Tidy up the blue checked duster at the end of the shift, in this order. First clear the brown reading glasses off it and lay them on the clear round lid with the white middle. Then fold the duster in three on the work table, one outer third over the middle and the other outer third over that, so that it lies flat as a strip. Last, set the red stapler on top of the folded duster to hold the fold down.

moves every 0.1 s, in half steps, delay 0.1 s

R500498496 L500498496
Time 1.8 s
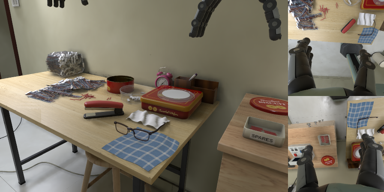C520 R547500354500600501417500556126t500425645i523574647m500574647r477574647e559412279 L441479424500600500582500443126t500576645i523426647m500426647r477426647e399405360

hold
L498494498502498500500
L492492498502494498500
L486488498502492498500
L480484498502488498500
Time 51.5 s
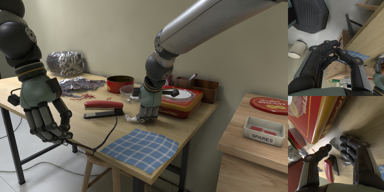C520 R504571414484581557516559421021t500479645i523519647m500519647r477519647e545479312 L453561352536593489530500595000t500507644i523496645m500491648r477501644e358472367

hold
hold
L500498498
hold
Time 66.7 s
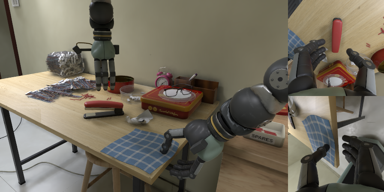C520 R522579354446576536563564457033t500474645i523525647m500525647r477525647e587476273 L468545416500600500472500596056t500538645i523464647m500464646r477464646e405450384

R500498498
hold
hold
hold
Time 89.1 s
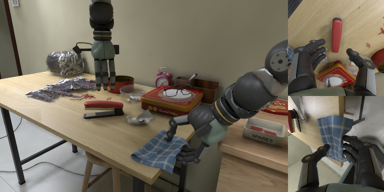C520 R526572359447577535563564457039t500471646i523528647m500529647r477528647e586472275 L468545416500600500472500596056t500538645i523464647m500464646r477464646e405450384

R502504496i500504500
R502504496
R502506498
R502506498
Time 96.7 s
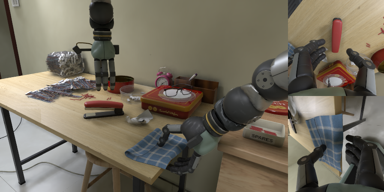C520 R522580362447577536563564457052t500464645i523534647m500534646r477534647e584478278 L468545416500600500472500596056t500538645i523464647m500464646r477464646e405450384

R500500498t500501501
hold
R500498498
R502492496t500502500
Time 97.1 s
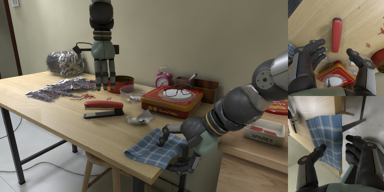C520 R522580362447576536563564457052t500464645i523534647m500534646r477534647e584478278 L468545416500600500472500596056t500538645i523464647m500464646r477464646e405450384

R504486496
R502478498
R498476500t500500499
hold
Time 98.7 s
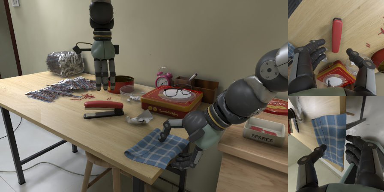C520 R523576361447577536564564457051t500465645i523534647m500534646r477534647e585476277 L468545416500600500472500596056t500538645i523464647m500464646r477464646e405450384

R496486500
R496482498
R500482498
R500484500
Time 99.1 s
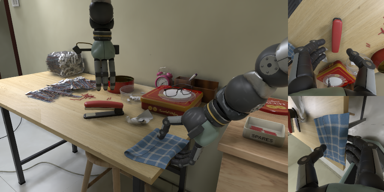C520 R522574361447577536564564457051t500465645i523534647m500534646r477534647e585474277 L468545416500600500472500596056t500538645i523464647m500464646r477464646e405450384

R500486498
R500490498
R500494498
hold
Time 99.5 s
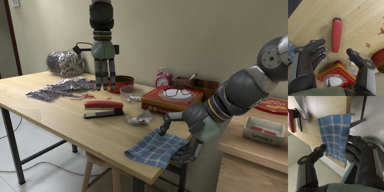C520 R522571361447577536564564457051t500465645i523534647m500534646r477534647e586473276 L468545416500600500472500596056t500538645i523464647m500464646r477464646e405450384

hold
R504504496502500502500t500501500i500499500m500499500r500499500
R508508492504500504500t500505500i500495500m500496500r500495500
R510508490504500504500t500508500i500492500m500492500r500492500
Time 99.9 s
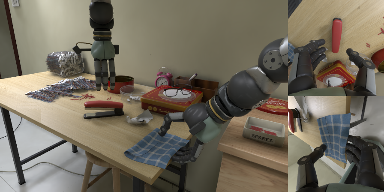C520 R523572361446576537563565458051t500465645i523534647m500534646r477534647e586473276 L468545416500600500472500596056t500538645i523464647m500464646r477464646e405450384

R510508492504500504500t500511500i500489500m500490500r500489500
R510506494504500506500t500508500i500497500r500497500
R506506494502500506500t500504499i500497499m500498500r500497499
R506506494502500504500t500501500i500498500m500499500r500498500
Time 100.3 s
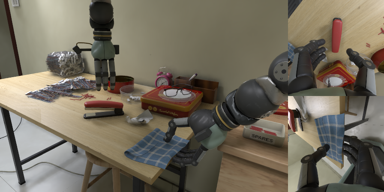C520 R525574360443573538561569460032t500474645i523525647m500524646r477525647e587476273 L468545416500600500472500596056t500538645i523464647m500464646r477464646e405450384

R508504494504500504500t500504500i500495500m500497500r500495500
R510506492504500506500t500502500i500499500m500499500r500499500
R512510492t500508498i500497499m500496499r500497499
R512514490502502506500t500502500i500498500m500498500r500498500
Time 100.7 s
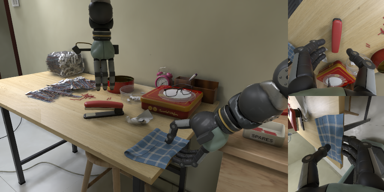C520 R525574359442571540560571462028t500477645i523522647m500523646r477522647e588477271 L467545416500600500472500596056t500538645i523464647m500464646r477464646e405450384

R512518492t500502500i500498500m500499500r500498500
R512522490t500506498i500496499m500497499r500496499 L502498498
R512524490t500499500i500501500m500501500r500501500
R514522488i500500501m500499500r500500501
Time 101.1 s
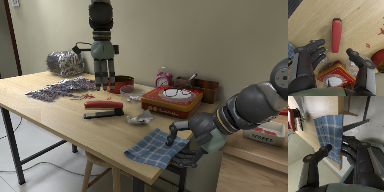C520 R525576360443572539561569461021t500482644i523519646m500520646r477519646e587478272 L467546416500600500472500596056t500538645i523464647m500464646r477464646e406450384

Ri500501501m500500501r500501501
Rt500498501
Ri500499500
hold
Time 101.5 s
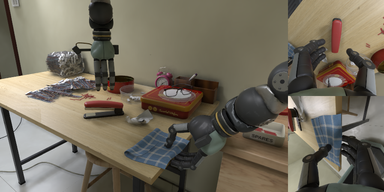C520 R525577360443572539561569461024t500479644i523521647m500521647r477521647e587479273 L467546416500600500472500596056t500538645i523464647m500464646r477464646e406450384

R518508488
R516508488502504508500
R510500492498504502500i500498500
R504492496494502494500
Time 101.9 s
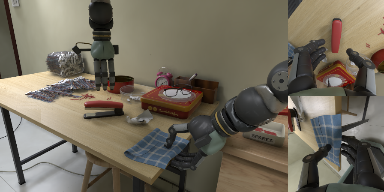C520 R525577360443573538562568460024t500478645i523520647m500520647r477521647e587478273 L467546416500600500472500596056t500538645i523464647m500464646r477464646e405450384

R506486496492504488500i500500499 L502496496
R506490494492502486500
R504500492494500490500i500501500 L500498498
R502504496496500494500 L498500498
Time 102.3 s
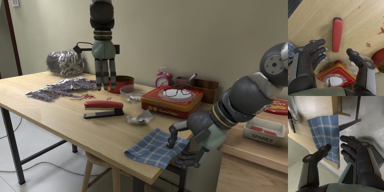C520 R526576359450580534566560456024t500478645i523519646m500520647r477521647e586474276 L468545415500600500473500596056t500538645i523464647m500464646r477464646e406450384

R500506498 L498500498
R500504498
R502502496 L502498498
hold
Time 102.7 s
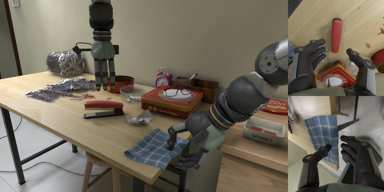C520 R526577359452582532568558455024t500478645i523520647m500520647r477521647e585473277 L468545416500600500472500596056t500538645i523464647m500464646r477464646e405450384

hold
hold
hold
hold
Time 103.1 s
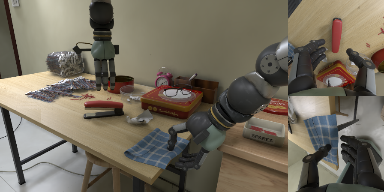C520 R527577358452582532568558455024t500478645i523520647m500520647r477521647e585473277 L468545416500600500472500596056t500538645i523464647m500464646r477464646e405450384

R502500498
hold
hold
hold
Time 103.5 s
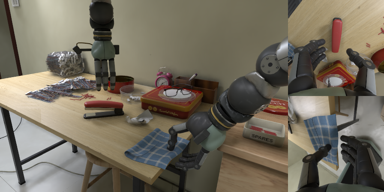C520 R527578358452582532568558455024t500478645i523520647m500520647r477521647e585473277 L468545416500600500472500596056t500538645i523464647m500464646r477464646e406450384

R500500498502500504500t500503500i500496500m500496500r500496500
R500500500504500508500t500505500i500495500m500495500r500494500
R498500500506500510500i500495500m500495500
R498500498506500510500t500505500i500495500m500495500r500495500
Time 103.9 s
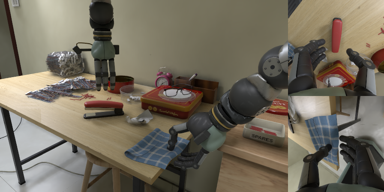C520 R526577359450580534566560456018t500481645i523517647m500517647r477517647e585474276 L468545416500600500472500596056t500538645i523464647m500464646r477464646e406450384

R500500498504500508500t500501500i500499500m500499500r500499500
R502498498504500508500t500506498i500497499m500497499r500496499
R502496496t500510496i500494498m500495498r500494498
R504496494502500502500t500513495i500493498m500493498r500492497
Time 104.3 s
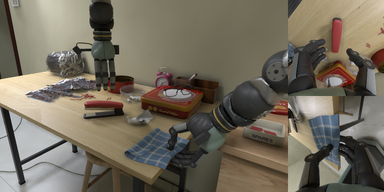C520 R526577359447577535564564457013t500484645i523514647m500514647r477514647e586476275 L468546416500600500472500596056t500538645i523464647m500464646r477464646e406450384

R506492494t500506498i500496499m500496499r500496499
R506490494t500500501i500498500m500499500r500498500 L498496496
Rt500498501i500499500
R502496496t500499501i500499500m500499500r500499500
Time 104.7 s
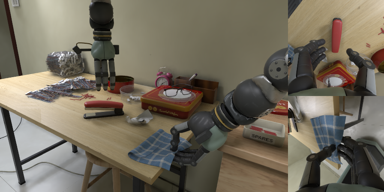C520 R526576359447577535564564458002t500491642i523510646m500511646r477509646e586475274 L468545416500600500472500596056t500538645i523464647m500464646r477464646e405450384

Rt500501500i500498500m500498500 L502498498
Rt500500501i500499500m500499500
Rt500499501
hold
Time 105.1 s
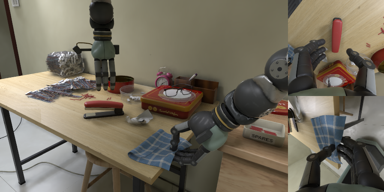C520 R526576359447577535564564458002t500490643i523509646m500510646r477509646e586475274 L468545416500600500472500596056t500538645i523464647m500464646r477464646e405450384

Rt500499501r500500501
Rt500498501i500501501
R502498498500502500500t500498501i500502501m500501501r500502501
R502498498496502496500t500491501i500509501m500508501r500509501
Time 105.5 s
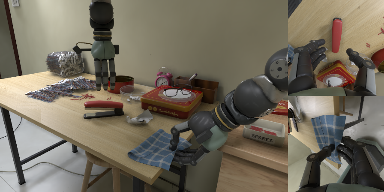C520 R526576359447577535564564457003t500489644i523510646m500510646r477509647e586475274 L468545416500600500472500596056t500538645i523464647m500464646r477464646e405450384

R500496498494502494500t500482501i500517500m500518501r500518500
R500496500496502492500t500479500i500520500m500520500r500519500
R498498500496500494500t500484500r500516500
Rm500508500r500509500
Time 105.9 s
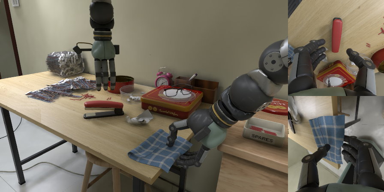C520 R527576359452581533567559454036t500473645i523526647m500526647r477525647e586473276 L468545416500600500472500596056t500538645i523464647m500464646r477464646e406450384

R498500498
R500500498
R500502498502500502500
R500504498
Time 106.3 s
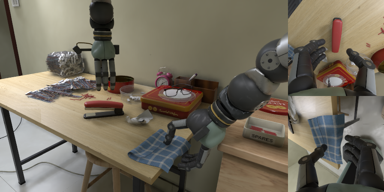C520 R526576359452581532567558454047t500467645i523532647m500531647r477532647e585473277 L468545416500600500472500596056t500538645i523464647m500464646r477464646e405450384

R498504500
R498504500
R498504500
R498504498
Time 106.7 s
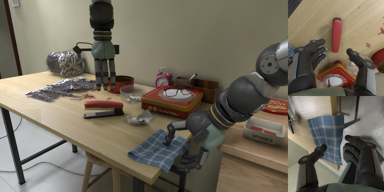C520 R526577359451581533567559454047t500466645i523532647m500531647r477532647e585474277 L468545416500600500472500596056t500538645i523464647m500464646r477464646e405450384

R496502498502500502500
hold
hold
hold
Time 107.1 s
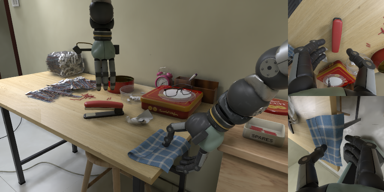C520 R526578359450580533566560455047t500466645i523532647m500531647r477532647e585475277 L468545416500600500472500596056t500538645i523464647m500464646r477464646e405450384

hold
hold
R494502504502500502500
R488504508506498506500e494510508
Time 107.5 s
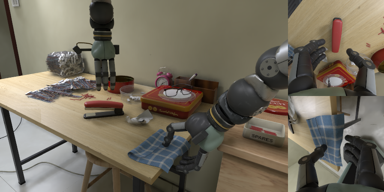C520 R526578359450580533566560455047t500466645i523532647m500531647r477532647e585475277 L468545416500600500472500596056t500538645i523464647m500464646r477464646e405450384

R486500508506498508500
R488492504504500506500
R494486500
R500482498500500498500
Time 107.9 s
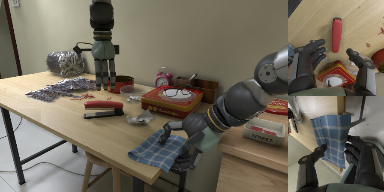C520 R523577361446577536564564457047t500466645i523532647m500531647r477532647e584476278 L468545416500600500472500596056t500538645i523464647m500464646r477464646e405450384

R504480498498500496500
R502478496498500496500
R502480496498500496500
R502482498
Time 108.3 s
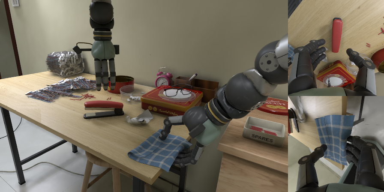C520 R523573361449578535565562457047t500466645i523532647m500531647r477532647e585473277 L468545416500600500472500596056t500538645i523464647m500464646r477464646e405450384

R500488498
hold
hold
hold
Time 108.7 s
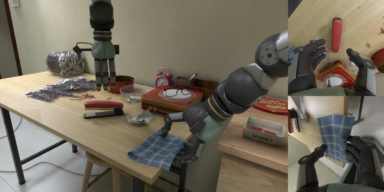C520 R523572361449579534566561456047t500466645i523532647m500531647r477532647e585471277 L468545416500600500472500596056t500538645i523464647m500464646r477464646e405450384

R502498496t500504500i500496500m500496500r500496500
R502496494498500498500t500507500i500493500m500493500r500492500
R504496494t500510500i500490500m500490500r500489500
R504496494t500512500i500489500m500489500r500488500
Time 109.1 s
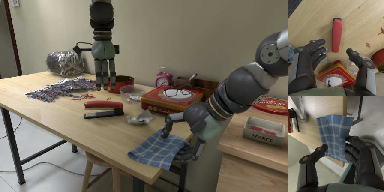C520 R524571360450580534566561456039t500470645i523527647m500527647r477527647e585471277 L468545416500600500472500596056t500538645i523464647m500464646r477464646e405450384

R506496494t500512500i500488500m500488500r500488500
R506496494500500498500t500511500i500494500m500494500r500494500
R506496494498500498500t500506500i500494500m500494500r500494500
R504496496498500498500t500501499i500498499m500498499r500498499
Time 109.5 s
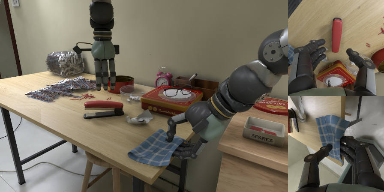C520 R525571359450580533567560455016t500483645i523516647m500516647r477516647e586470276 L468545416500600500472500596056t500538645i523464647m500464646r477464646e405450384

R504496496t500504498i500496499m500496499r500495499
R504496496500500498500t500502500i500498500m500498500r500499500
R504498496t500503500i500499500m500499500r500498500
R504500496t500507498i500497499m500497499r500497499
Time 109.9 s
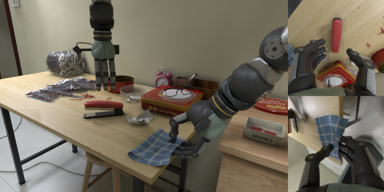C520 R526570359451581533567559455010t500485644i523513646m500513646r477512646e586469276 L468545416500600500472500596056t500538645i523464647m500464646r477464646e405450384

R502500494498500498500t500500501i500499500m500499500r500501500
R502498496r500501500
Rm500501501
R500498498
